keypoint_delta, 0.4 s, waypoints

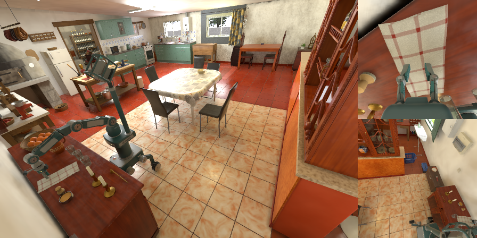R -1160 942 733, 1 100 -2, -53 2 85, 30. Base. Camera 1000, -6 56 83, 99 10 0

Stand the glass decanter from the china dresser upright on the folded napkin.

R514474544494496473476501489
